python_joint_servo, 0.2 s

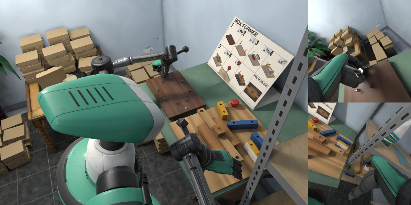R joints 115 53 -68 142 81 -103 85, 381 -104 1005, 0 0 -100, 100 0 0, 96, tips 15 -12 123, 21 106 124, 4 106 125, -13 107 122, -28 104 102. L joints -37 80 51 103 50 -108 111, 370 616 844, -1 0 -100, 38 -93 0, 17, tips 16 -31 124, 24 -62 125, 6 -64 125, -10 -40 63, -21 -39 57. Torso joints 157. Base. Camera 165 -477 1743, 9 70 -71, 98 -20 -8
right.servo_j([2.006, 0.919, -1.186, 2.475, 1.414, -1.791, 1.486])
right.gripper.move(0.096)
right.move_thumb(0.015, -0.012, 0.123)
right.move_index(0.021, 0.106, 0.124)
right.move_middle(0.004, 0.106, 0.125)
right.move_ring(-0.013, 0.107, 0.122)
right.move_little(-0.028, 0.104, 0.102)
left.servo_j([-0.637, 1.389, 0.897, 1.799, 0.865, -1.884, 1.936])
left.gripper.move(0.017)
left.move_thumb(0.016, -0.031, 0.124)
left.move_index(0.024, -0.062, 0.125)
left.move_middle(0.006, -0.064, 0.125)
left.move_ring(-0.010, -0.040, 0.063)
left.move_little(-0.021, -0.039, 0.057)
torso.move(0.157)
base.move(0.000, 0.000, 0.000)

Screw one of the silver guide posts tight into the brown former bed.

right.servo_j([2.005, 0.920, -1.185, 2.476, 1.414, -1.791, 1.486])
left.servo_j([-0.682, 1.235, 1.000, 1.929, 0.753, -1.724, 1.584])
left.gripper.move(0.002)
left.move_thumb(0.018, -0.052, 0.117)
left.move_index(0.022, -0.052, 0.122)
left.move_middle(0.005, -0.053, 0.121)
left.move_ring(-0.010, -0.040, 0.060)
left.move_little(-0.020, -0.039, 0.054)
